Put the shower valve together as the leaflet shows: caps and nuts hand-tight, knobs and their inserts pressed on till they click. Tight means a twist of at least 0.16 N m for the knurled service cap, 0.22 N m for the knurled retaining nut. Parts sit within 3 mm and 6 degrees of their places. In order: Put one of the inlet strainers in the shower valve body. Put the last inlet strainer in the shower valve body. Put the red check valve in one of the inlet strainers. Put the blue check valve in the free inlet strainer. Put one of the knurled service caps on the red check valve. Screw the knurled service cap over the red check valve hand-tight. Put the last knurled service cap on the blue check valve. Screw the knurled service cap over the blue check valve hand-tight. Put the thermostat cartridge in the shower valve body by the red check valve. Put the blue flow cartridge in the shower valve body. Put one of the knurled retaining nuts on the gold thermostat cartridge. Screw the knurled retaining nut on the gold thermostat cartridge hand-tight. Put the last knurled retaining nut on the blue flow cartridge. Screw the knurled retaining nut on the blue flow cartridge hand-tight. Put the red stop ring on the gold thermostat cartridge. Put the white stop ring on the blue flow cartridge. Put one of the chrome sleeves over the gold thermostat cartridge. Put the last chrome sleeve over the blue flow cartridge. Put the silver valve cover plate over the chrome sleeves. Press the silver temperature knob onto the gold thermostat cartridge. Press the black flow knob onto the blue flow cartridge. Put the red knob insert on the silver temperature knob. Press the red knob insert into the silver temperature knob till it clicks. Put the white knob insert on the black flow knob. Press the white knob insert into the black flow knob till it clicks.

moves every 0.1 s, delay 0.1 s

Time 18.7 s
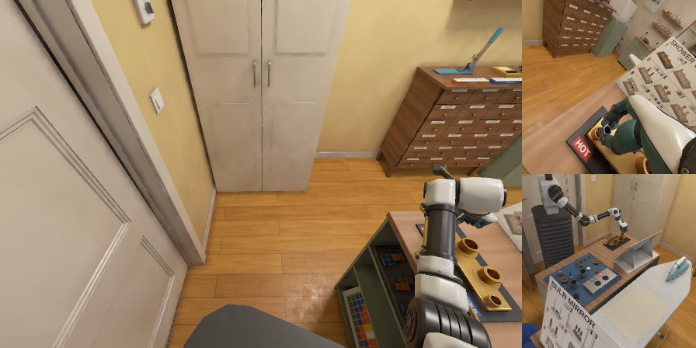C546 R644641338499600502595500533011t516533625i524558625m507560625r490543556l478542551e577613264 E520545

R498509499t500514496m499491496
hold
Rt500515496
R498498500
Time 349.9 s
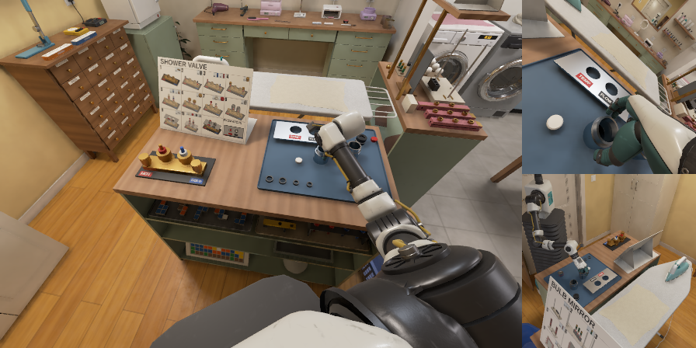C550 R562643401500600500507500600067t515506625i523587625m506587625r490540566l478539559e575610298 E475550

Rt500504500i500495500m500495500
Rt500504500i500495500m500495500
Rt500504500i500495500m500495500
Rt500504500i500495500m500495500
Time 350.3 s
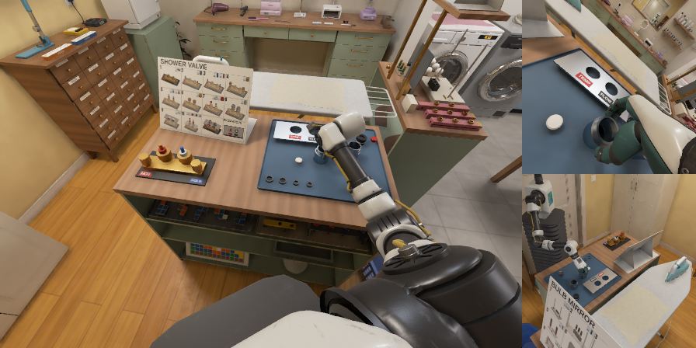C550 R562643401500600500507500600055t515511625i523580625m506580625r490540566l478539559e575610298 E475550

Rt500504500i500495500m500495500
Rt500504500i500495500m500495500
Rt500504500i500495500m500495500
Ri500499500m500499500
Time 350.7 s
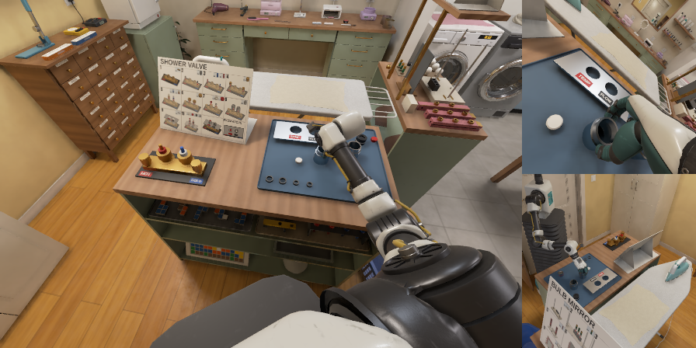C550 R562643401500600500507500600048t515513625i524576626m506576626r490540566l478539559e575610298 E475550

Rt501511499i500497500m500496499r500501498l501500498
Rt501518498i499494499m500493498r500500497
Rt501518497i499492498l501501497
Rt501519497i499490498m500489497r500500497
Rr500500497l500500498
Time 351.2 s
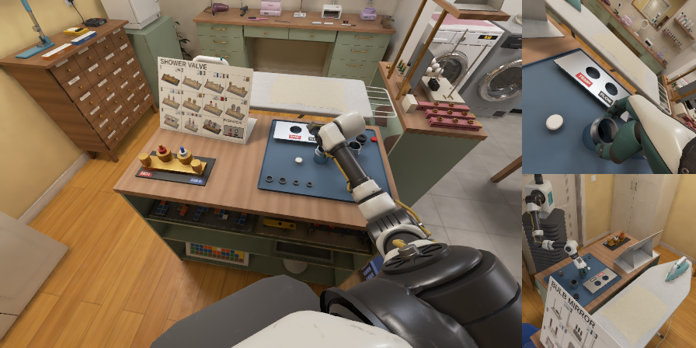C550 R562643401500600500507500600046t515515625i523576625m506577626r490540563l479540557e575610298 E475550

Rr500500497l500500498
Rr500500497l500500498
hold
R499492499r500501497l500501498
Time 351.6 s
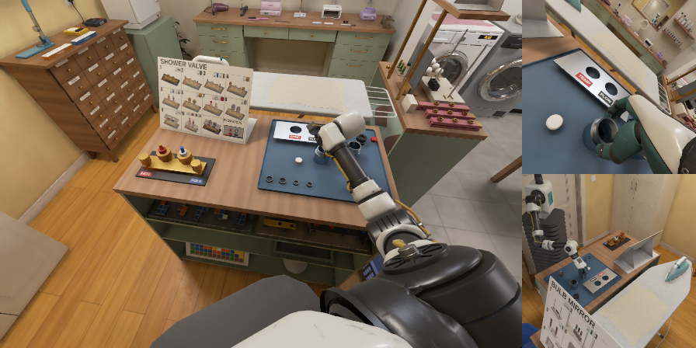C550 R562643401500600500507500600046t515515625i524575625m506577626r490540560l479540554e575610298 E475550

R499482499
R499467499
R499455499r499501499l500501498
R499447499
